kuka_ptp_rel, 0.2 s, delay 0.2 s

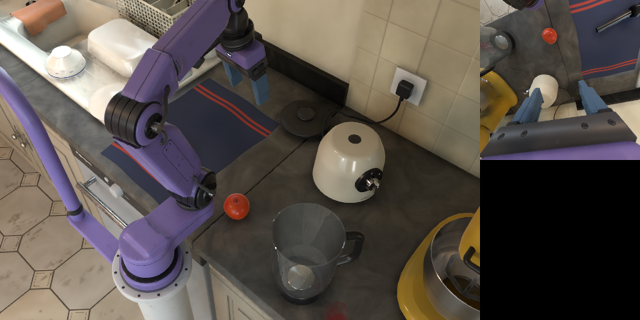R joints 0 -13 -26 110 -6 87 20, 328 22 333, 17 -7 -98, 13 99 -5, 71. Camera -216 -473 971, 47 45 -76, 68 -74 -2

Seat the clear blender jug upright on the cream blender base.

PTP_REL {A1 6.67, A2 0.62, A3 -5.99, A4 6.29, A5 -0.62, A6 -3.71, A7 -4.33}
GRIP(57.0)
